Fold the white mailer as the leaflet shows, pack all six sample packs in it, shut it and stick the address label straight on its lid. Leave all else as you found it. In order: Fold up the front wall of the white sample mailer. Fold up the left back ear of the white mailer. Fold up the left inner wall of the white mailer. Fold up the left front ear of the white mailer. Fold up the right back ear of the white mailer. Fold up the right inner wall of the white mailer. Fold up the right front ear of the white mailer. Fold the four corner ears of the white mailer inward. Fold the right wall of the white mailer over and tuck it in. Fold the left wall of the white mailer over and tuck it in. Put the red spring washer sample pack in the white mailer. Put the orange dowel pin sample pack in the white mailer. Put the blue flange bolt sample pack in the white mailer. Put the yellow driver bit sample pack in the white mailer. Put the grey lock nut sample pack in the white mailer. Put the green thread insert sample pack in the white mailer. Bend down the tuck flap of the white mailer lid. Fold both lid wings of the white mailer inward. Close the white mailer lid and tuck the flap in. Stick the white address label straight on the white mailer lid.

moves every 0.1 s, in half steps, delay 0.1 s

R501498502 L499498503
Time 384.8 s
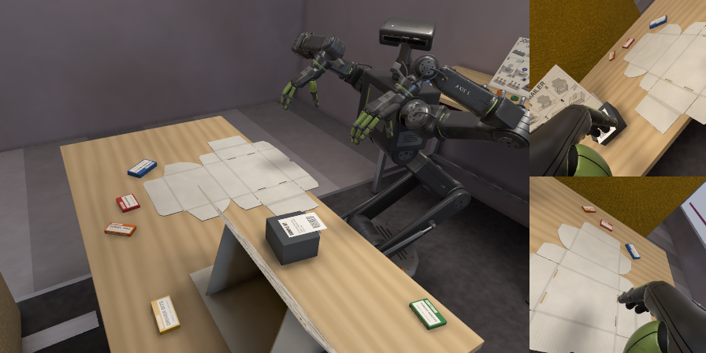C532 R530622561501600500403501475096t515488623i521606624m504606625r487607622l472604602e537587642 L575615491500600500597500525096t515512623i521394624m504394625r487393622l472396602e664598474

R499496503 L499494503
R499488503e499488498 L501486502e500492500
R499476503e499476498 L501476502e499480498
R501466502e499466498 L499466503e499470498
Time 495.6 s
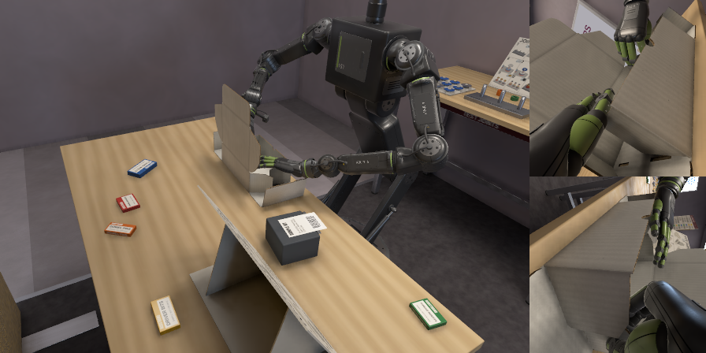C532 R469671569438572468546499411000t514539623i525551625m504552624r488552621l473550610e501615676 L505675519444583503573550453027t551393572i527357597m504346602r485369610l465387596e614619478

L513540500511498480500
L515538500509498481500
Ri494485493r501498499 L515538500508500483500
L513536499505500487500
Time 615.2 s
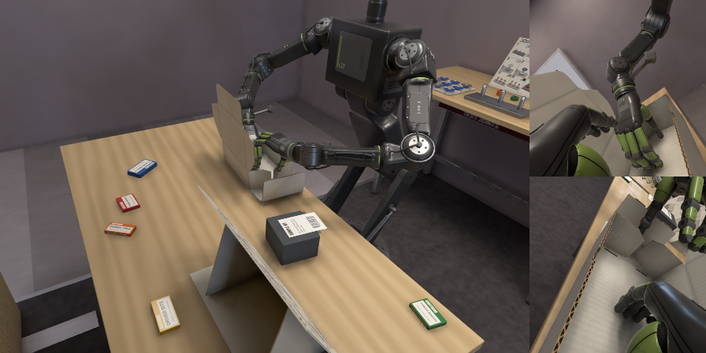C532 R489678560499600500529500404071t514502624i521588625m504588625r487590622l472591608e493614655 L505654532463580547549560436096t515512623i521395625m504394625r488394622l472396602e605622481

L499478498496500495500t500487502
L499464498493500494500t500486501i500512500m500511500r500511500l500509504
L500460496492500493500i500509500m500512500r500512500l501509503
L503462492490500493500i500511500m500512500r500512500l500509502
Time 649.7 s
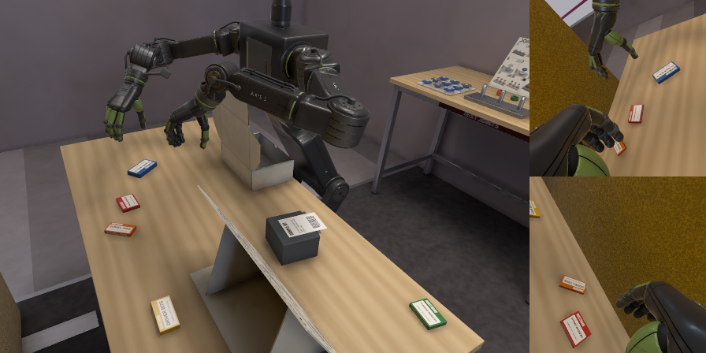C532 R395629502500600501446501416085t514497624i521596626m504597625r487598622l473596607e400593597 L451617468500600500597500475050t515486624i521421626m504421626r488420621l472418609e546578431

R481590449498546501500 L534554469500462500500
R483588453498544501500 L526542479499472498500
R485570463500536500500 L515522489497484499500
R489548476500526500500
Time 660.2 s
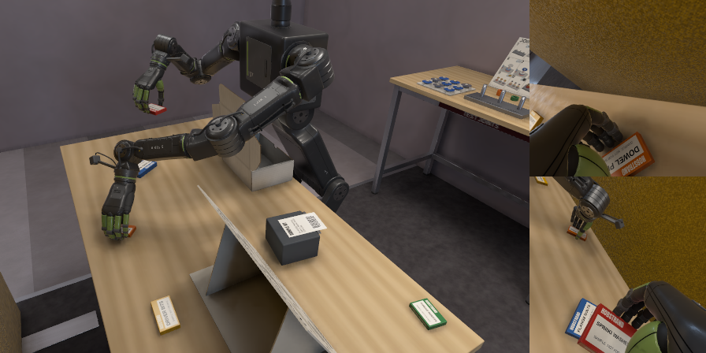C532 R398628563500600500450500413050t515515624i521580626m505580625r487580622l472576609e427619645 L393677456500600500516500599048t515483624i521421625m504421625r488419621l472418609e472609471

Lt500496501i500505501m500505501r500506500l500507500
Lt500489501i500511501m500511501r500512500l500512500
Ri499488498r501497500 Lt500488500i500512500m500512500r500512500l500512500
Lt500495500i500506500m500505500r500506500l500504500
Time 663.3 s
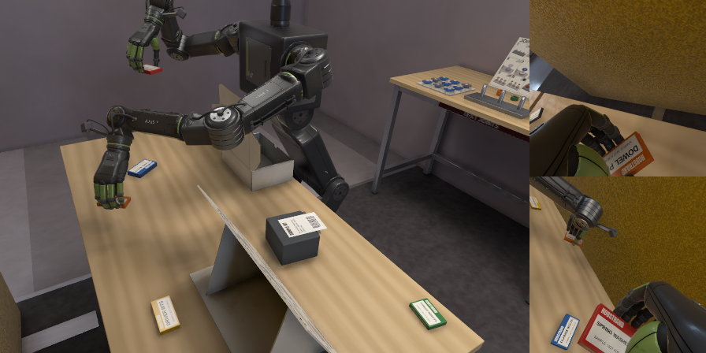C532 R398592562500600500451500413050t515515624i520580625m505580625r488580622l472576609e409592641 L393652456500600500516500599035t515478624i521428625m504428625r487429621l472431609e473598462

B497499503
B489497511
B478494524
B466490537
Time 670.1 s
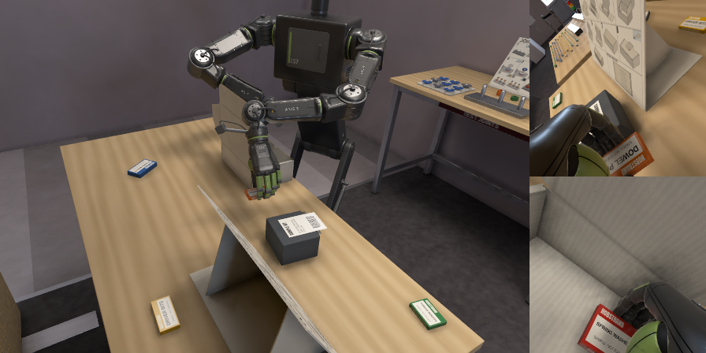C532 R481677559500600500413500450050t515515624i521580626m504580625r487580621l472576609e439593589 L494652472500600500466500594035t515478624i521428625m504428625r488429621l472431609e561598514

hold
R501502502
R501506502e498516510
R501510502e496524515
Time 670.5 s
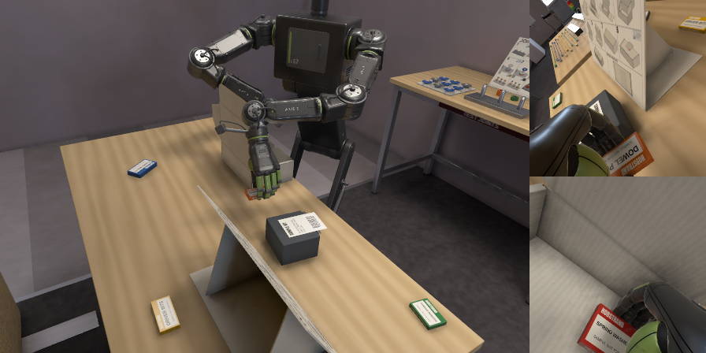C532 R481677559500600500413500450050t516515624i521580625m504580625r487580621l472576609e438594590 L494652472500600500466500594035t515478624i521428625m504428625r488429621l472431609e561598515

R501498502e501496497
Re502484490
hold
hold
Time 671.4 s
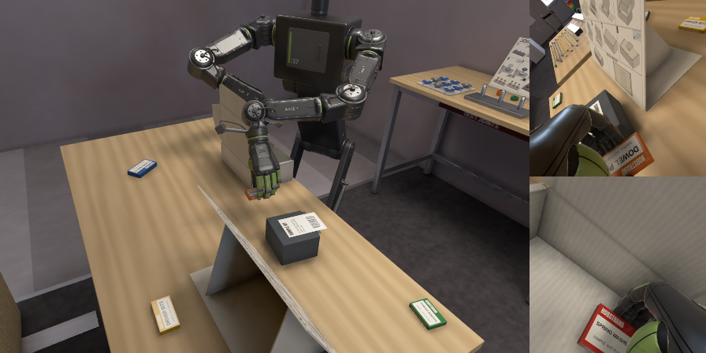C532 R481677559500600500413500450050t516515624i521580625m504580625r487580622l472576609e438594589 L494652472500600500466500594035t515478624i521428626m504428625r487429620l472431609e561598515

Rt500497500i500503500m500503500r500504500l500504500 Lm501505499r500502500
Rt500494500i500505500m500505500r500506500l500507500
Rt500491500i500508500m500507500r500507500l500513500
Rt499494500i500504500m500507500l500510500
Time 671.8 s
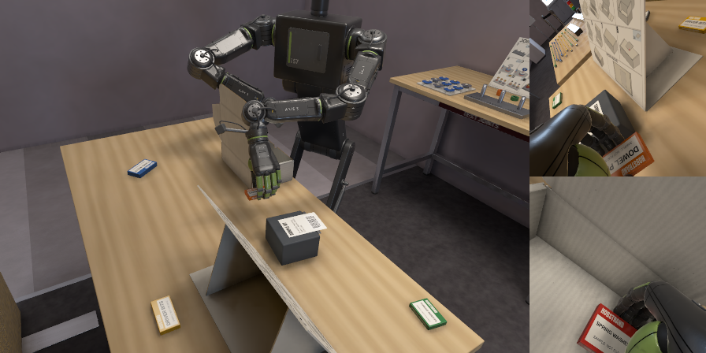C532 R481677559500600500413500450062t516508625i521586626m504585625r487586622l472585609e438594589 L494652472500600500466500594035t515478625i521428626m504428625r487428621l472431609e561598514

Rt499498500m500506500r500502500
Rm500504500
hold
hold
R501460502t500491500i500508500m500510500r500509500l500507497 L531486521500514500500
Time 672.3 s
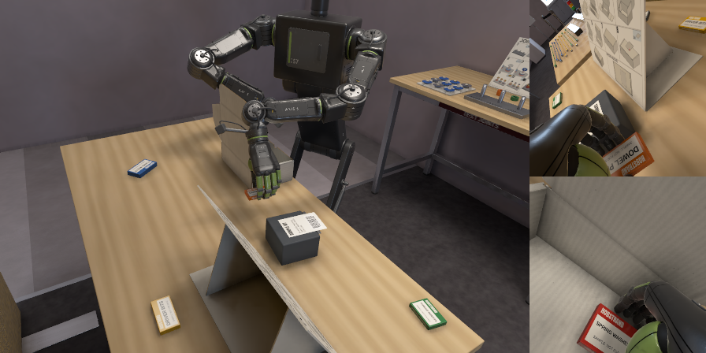C532 R481677559500600500413500450068t515506625i521588625m504591625r487588622l472590609e438594589 L494652472500600500466500594035t515478625i521428626m504428625r487428621l472431609e561598515

R501422502t500485499i500514500m500518499r500515500l500511495 L562476540500530500500
R502402504m500511500l500510495e482440504 L584472550500536500500
R502394505m500505499e482430504 L591470555500540500500
R494392511500502500500t500498500i500501500m500499500 L591470560500542500500r501504499
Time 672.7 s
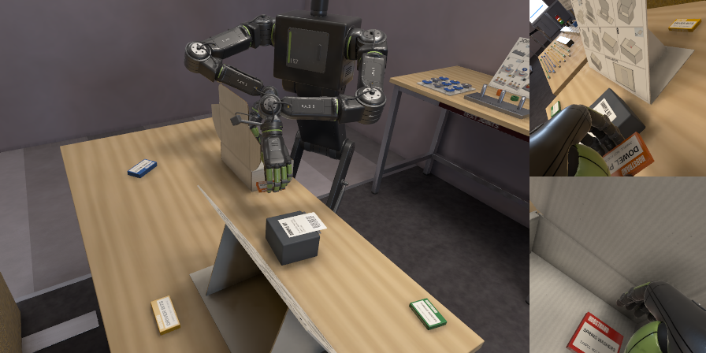C532 R481661559500600500413500451096t515492624i521602625m504605625r487602622l473598606e435582590 L506647479500600500487500599035t515478625i521428626m504428625r487428621l472431609e585598509

R483398521500508500500m500498500l499504498 L585470562502544499500e623482499
R475404531500522500500e481428522 L568474568502546499500e605476505
R467412539500538500500m500498500e493408519 L547482575502548499500
R461418540503546501500e497392523 L515494581502548499500
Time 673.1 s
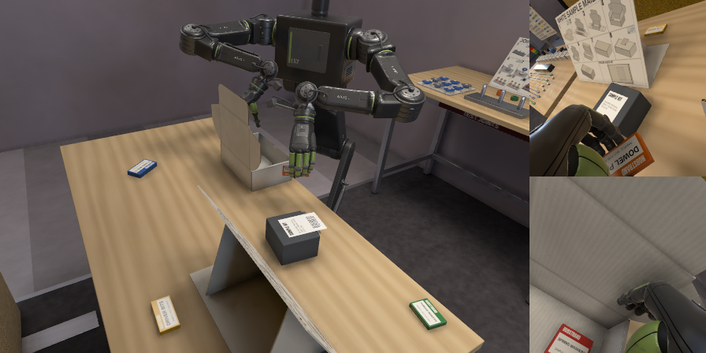C532 R477639564500600499408500461096t515491624i521602625m504603625r487603622l473600605e431566595 L523642493499600500520501598035t515478625i521428626m504428625r488429621l472431609e608594510

R456420538503550501500e500384538 L482504585500548500500
R452424539502550499500e503386554 L454510587500546500500
R448426546502550499500e499402571 L441516586502544499500
R446428551500550500500e496418583 L433516584500542500500
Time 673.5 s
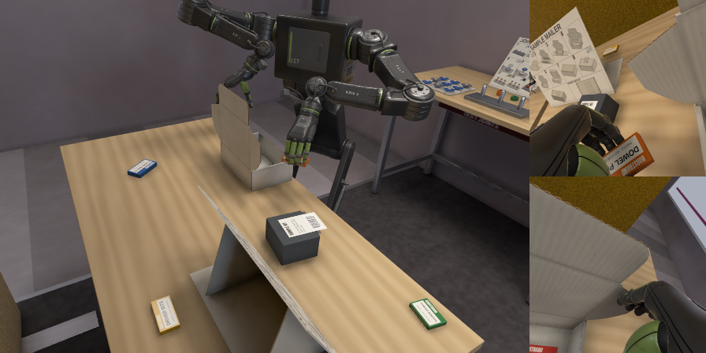C532 R468622572500600500400500496096t515491624i521602625m504602625r487603622l472600605e431543606 L518643511499600500553500585035t515478625i521428626m504428625r488429621l472431609e605596510

R447434557500550500500e497432589 L433518584500542500500
R444448556502546499500e493456591 L433518584500542500500
R439466550502540499500e482490585 L434518583500540500500
R430496521500528500500e475520560 L441516573500536500500
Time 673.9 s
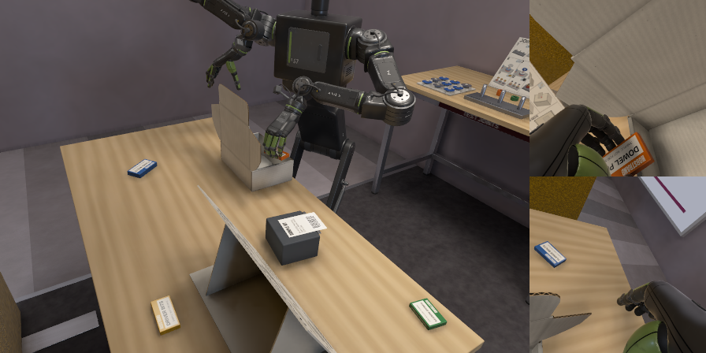C532 R456610584501600500405501530096t515491624i521602625m504602625r487603622l472600605e429534626 L504648529500600500576500565035t515478625i521428626m504428625r488429621l472431609e590601510

R419524482e476534529 L450512560501530502500
R418544456e477548502 L469510538501520502500
R424550444 L490502516t501481495
R428550443 L502498504500502500500
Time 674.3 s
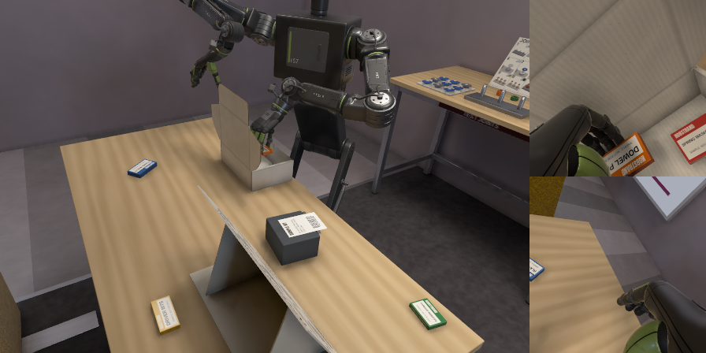C532 R438616580501600500408501539096t515491624i521602625m504602625r487603622l472600605e424542629 L494651540500600500587500549035t515478625i521428626m504428625r488429621l472431609e583602511

R428552443 L504496500
R428552443e490544469
R426552444e491550467
R425552442e491558467
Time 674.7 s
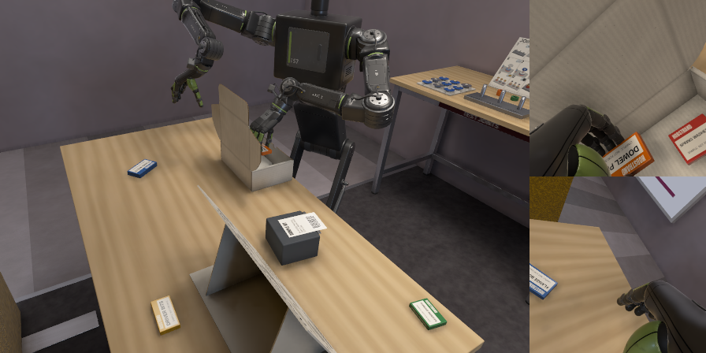C532 R422627568501600501408501539096t515491624i521602625m504602625r487603622l472600605e421551624 L494651540500600500587500549035t515478624i521428626m504428625r488429621l472431609e583602511

R425554442e496556462
R428554443 L503498501
R428552443
R427552441
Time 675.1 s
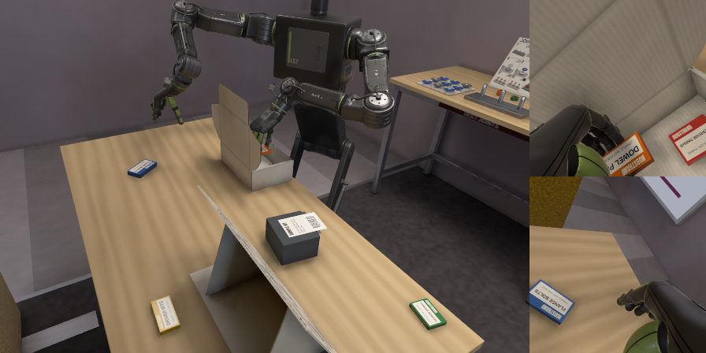C532 R405639556501600501408501539096t515491624i521602625m504602625r487603622l472600605e421561615 L494651540500600500587500549035t515478624i521428626m504428625r488429621l472431609e583602511

R428552443
R434548447
R443542453e525546440
R464528468e521532455
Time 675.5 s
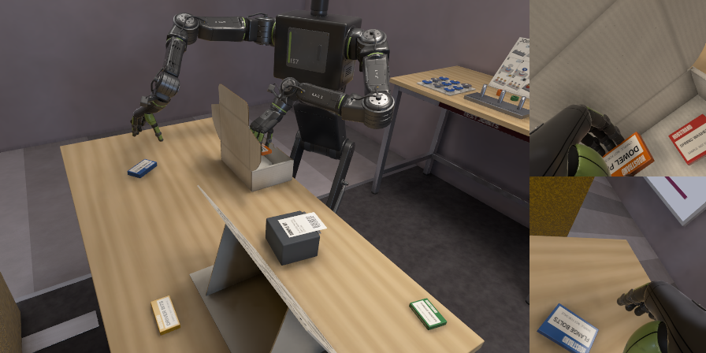C532 R390650545501600501408501539096t515491624i521602625m504602625r487603622l472600605e425571603 L494651540500600500587500549035t515478624i521428626m504428625r488429621l472431609e583602511

R487510486
hold
hold
hold
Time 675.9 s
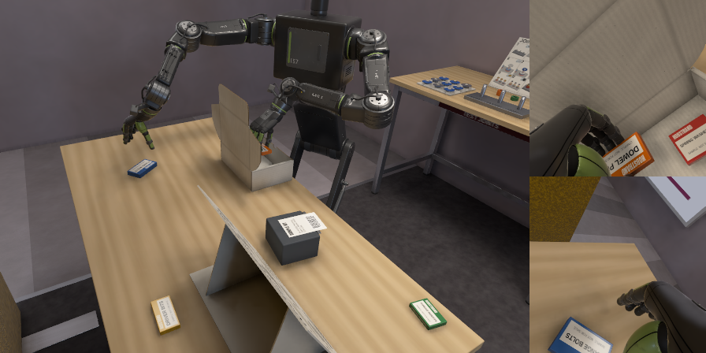C532 R386653542501600500408501538096t515491624i521602625m504602625r487603622l472600605e427573601 L494650540500600500587500549035t515478624i521428626m504428625r488429621l472431609e583602511

hold
hold
R504496498 L502498499
hold
hold
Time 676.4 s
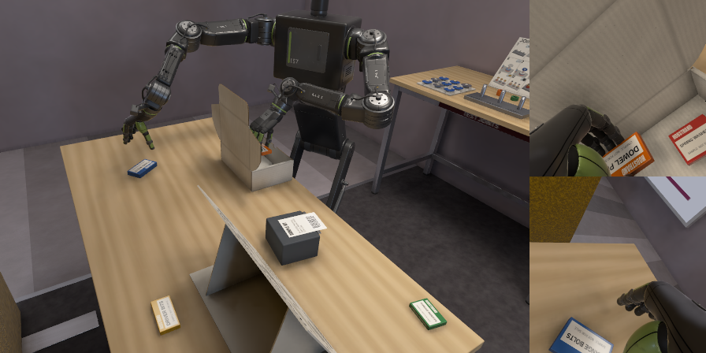C532 R386653541500600500408500538096t515491624i521602625m504602625r487603622l472600605e427573601 L494651540500600500587500549035t515478624i521428626m504428625r488429621l472431609e583602511

L503504501
L497538499
L494576496500498500500
L497596497
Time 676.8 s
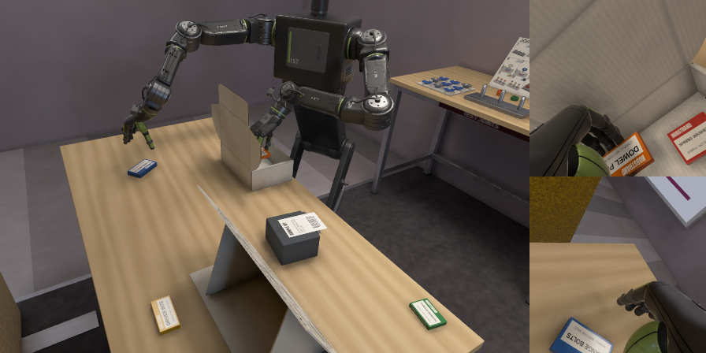C532 R386653541500600500408500538096t515491624i521602625m504602625r487603622l472600605e427573601 L493659539500600500587500549035t515478624i521428626m504428625r488429621l472431609e583607513

L500594500e505544522
L503572503e503530516
L503546501e502520510
R503496501 L503522501e502510505
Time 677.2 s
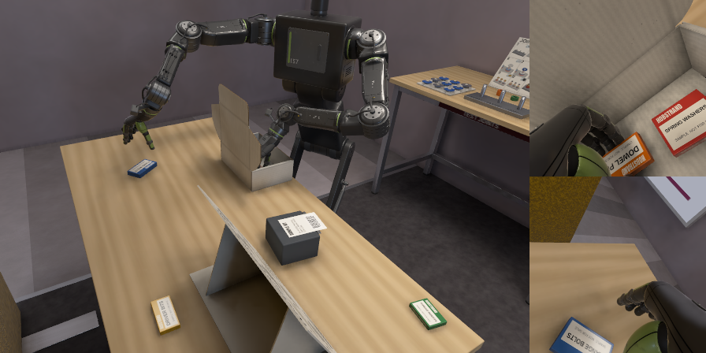C532 R386653541500600500408500538096t515491624i521602625m504602625r487603622l472600605e427573601 L493675539500600500587500549035t515478624i521428626m504428625r488429621l472431609e583614516

hold
hold
hold
hold
L503502501
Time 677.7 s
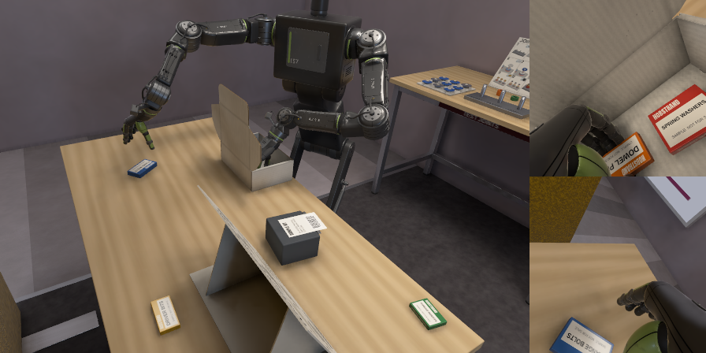C532 R386653541500600500408500538096t515491624i521602625m504602625r487603622l472600605e427573601 L493676539500600500587500549035t515478624i521428626m504428625r488429621l472431609e584615517

L503506501
L503498501
hold
hold
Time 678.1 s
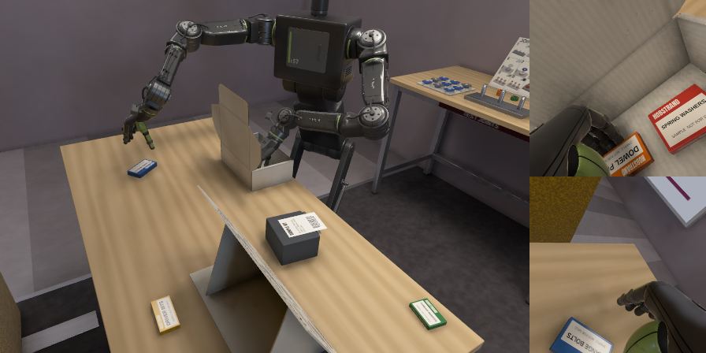C532 R386653541500600500408500538096t515491624i521602625m504602625r487603622l472600605e427573601 L493676539500600500587500549035t515478624i521428626m505428625r488429621l472431609e584615517

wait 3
Lt501482496i500510498m499505498
Lt501491498i500505499m500503499r500501500
Lt500501500i500499500m501500500r500499500
Lt500502500i500497500m501497500r500497500l500497500
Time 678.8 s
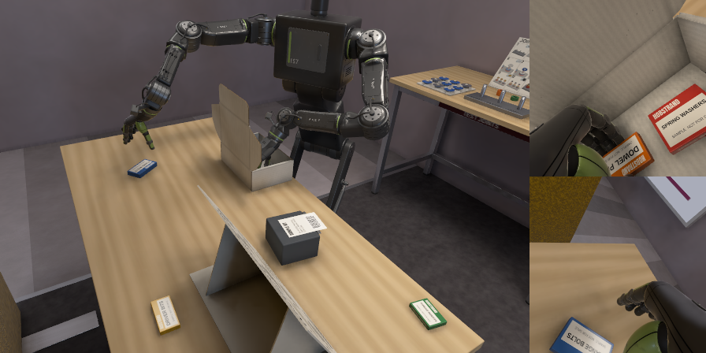C532 R386653541500600500408500538096t515491624i521602625m504602625r487603622l472600605e427573601 L493676539500600500587500549036t516479624i521428626m504428625r488429621l472431609e584615517

Lt500504500i500495500m500495500r500495500l500495500
Lt500508500i500491500m500491500r500492500l500487500
Li500491500m499494500
Lt500504500i500493500
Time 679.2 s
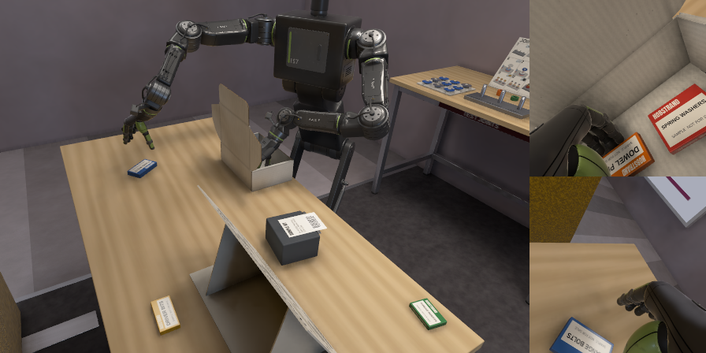C532 R386653541500600500408500538096t515491624i521602625m504602625r487603622l472600605e427573601 L493676539500600500587500549049t515485625i521421626m505421625r488422621l472421610e584615517

Li500498500r500498501
Lt500499500i500502500
hold
hold
L503456501
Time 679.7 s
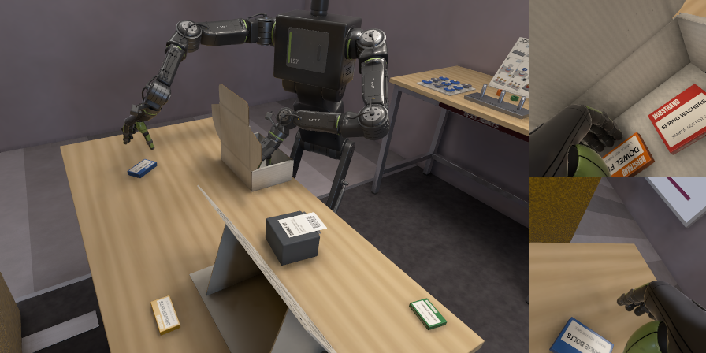C532 R386653541500600500408500538096t515491624i521602625m504602625r487603622l472600605e427573601 L493676539500600500587500549053t515487625i521419626m504420625r487419622l472418609e584615517

L503412501
L502394499e495450474
L508398499e497448475
L522402490e514444474
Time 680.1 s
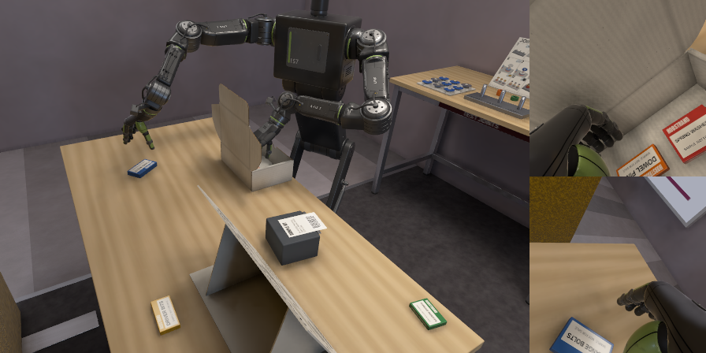C532 R386653541500600500408500538096t515491624i521602625m504602625r487603622l472600605e427573601 L494657539500600500587500549052t515487625i521419626m504420625r487419622l472418609e583606512

L539410480
L560430468
L576448459
L582462454
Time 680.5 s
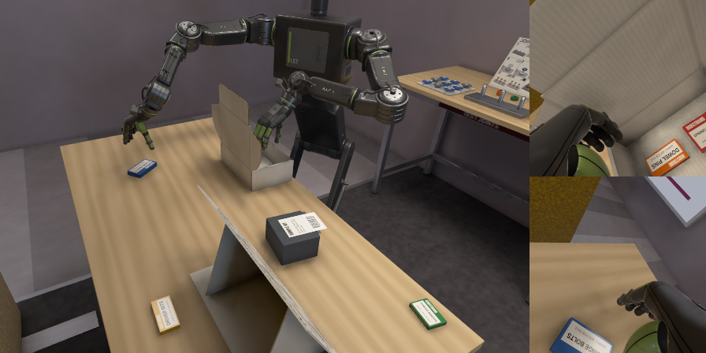C532 R386653541500600500408501538096t515491624i521602625m504602625r487603622l472600605e427573601 L505641532500600500587500549052t515487625i521419626m504420625r487419622l472418609e596596508

L584468453
L585474455501502502500e608458519
L586474452
L586474452500500500500
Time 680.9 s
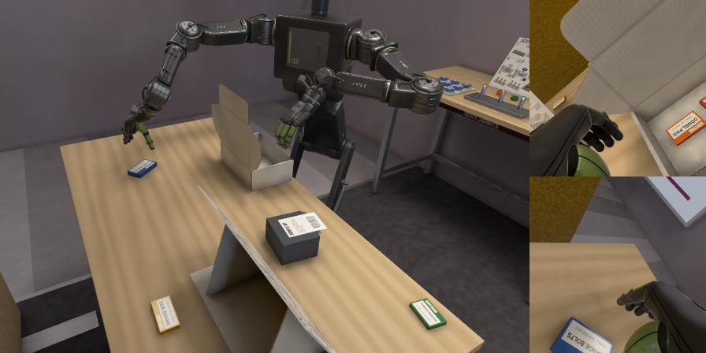C532 R387653541500600500408500538096t515491624i521602625m504602625r487603622l472600605e427573601 L523636521499600500587501549052t515487625i521419626m504420625r487419622l472418609e620587512

L586472452
L586472452
L580474455
L568478462
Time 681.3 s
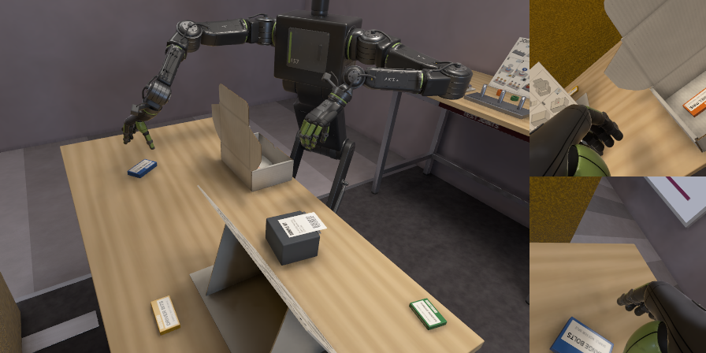C532 R387653541500600500408500538096t515491624i521602625m504602625r487603622l472600605e427573601 L541630510500600500587500549052t515487625i521419626m504420625r487419622l472418609e640580523

L551484472
L528490485500500500500
hold
hold
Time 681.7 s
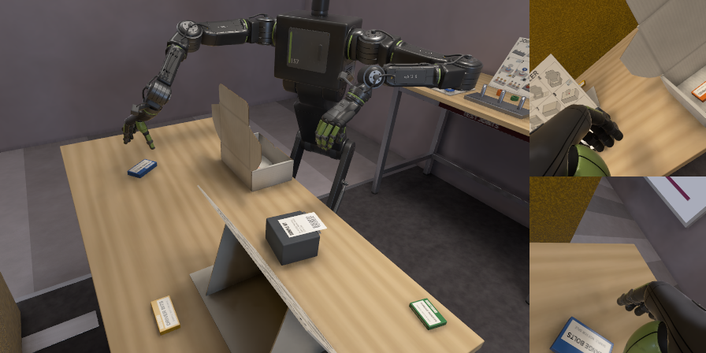C532 R387653541500600500408500538096t515491624i521602625m504602625r487603622l472600605e427573601 L549628506499600500587500549052t515487625i521419626m504420625r487419622l472418609e647578529

hold
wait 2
R500496504 L500498504
hold
R500498504 L500498504
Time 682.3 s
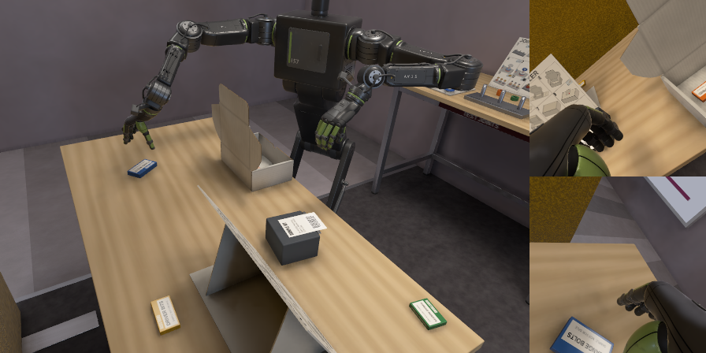C532 R387653541500600500408500538096t515491624i521602625m504602625r487603622l472600605e427573601 L548628506500600500587500549052t515487625i521419626m504420625r487419622l472418609e646578528

hold
hold
hold
R495538504t500512500i500490500m500487500r500488500l500495502
R492580506
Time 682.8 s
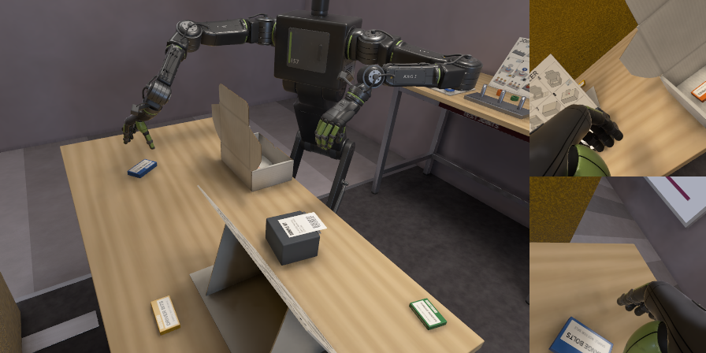C532 R386653541500600500408500538095t515492624i521601626m504602625r487602622l472600605e427575601 L548628506500600500587500549052t515487625i521419626m504420625r487419622l472418609e646578528

R494600507t500510500i500491499m500494500r500490500l500495502
R495592504i500498499m500497500l499498501
R499572503t500503500l499500500
R499546503t500507500i500498500m500496500e522530481
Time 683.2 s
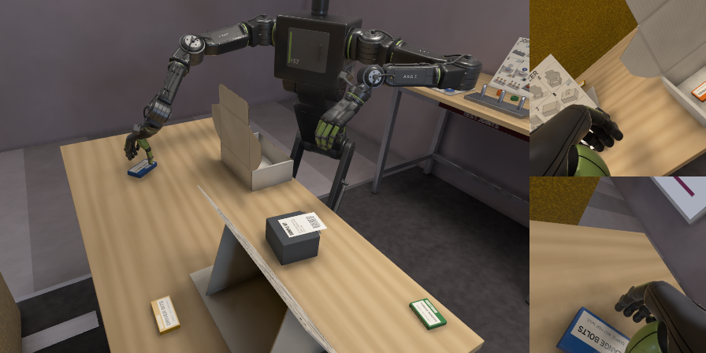C532 R385674542501600500408501538072t515504625i521590625m504591625r487590622l473591609e431589596 L548628506500600500587500549052t515487625i521419626m504420625r487419622l472418609e646578528

R501520502t500500499i500499500m500499500e514514487
Rt500498500
hold
Rm500500501
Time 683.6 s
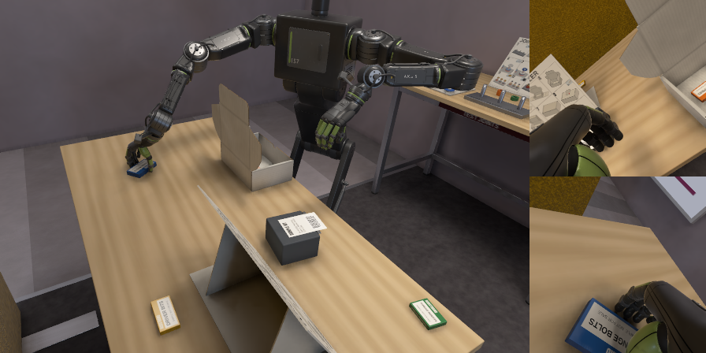C532 R385678542500600500408500538069t515505624i521589625m504589624r487590622l472592608e433590595 L549628506500600500587500549052t515487625i521419626m504420625r487419622l472418609e646578528

Rt500507500i500493500m500494501r500494500l500493501
Rt500512500i500487500m500488501r500488500l500485501
R502504504t500511500i500487500m500488501r500488500 L499498503
R503504503t500498500i500495500m500488500r500494500l500496500
